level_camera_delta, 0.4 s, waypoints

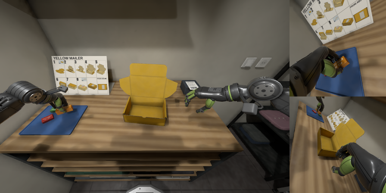R 227 331 317, -21 97 14, -78 -25 58, 40, tips 15 19 124, 21 73 126, 4 74 126, -12 75 122, -28 76 109. L -461 410 382, 0 100 0, 41 0 -91, 22, tips 16 -28 124, 20 -65 126, 4 -64 125, -12 -63 121, -28 -60 109. Base. Head 0 40. Camera 502, 0 64 77, 100 0 0

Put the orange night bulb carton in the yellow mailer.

R500500500500500500501t500500500i500500500r500500500l500500500 L575456500500550500485t502475491i500516495m500508497r500502499l500500500 B500501500 E503501
